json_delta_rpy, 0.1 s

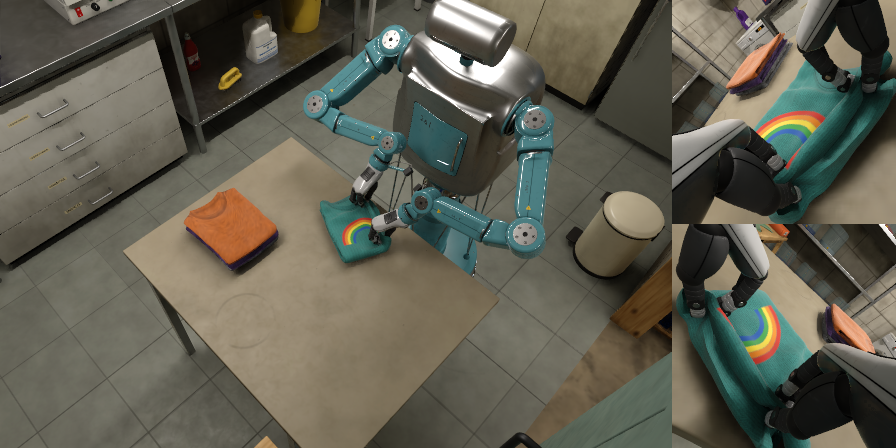R 362 -75 27, 0 0 -100, 99 -16 0, 2, tips 16 38 125, 21 54 126, 4 55 126. L 422 58 25, 0 0 -100, -77 63 0, 1, tips 15 -39 124, 18 -56 125, 4 -55 125. Base. Camera 1185 570 1381, -42 -39 -82, -70 71 2

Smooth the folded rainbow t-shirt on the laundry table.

{"right": {"position": {"x": 1.3, "y": -0.5, "z": 5.0}, "grip": 0.00}, "left": {"position": {"x": 0.9, "y": -0.6, "z": 5.2}, "grip": 0.00}}
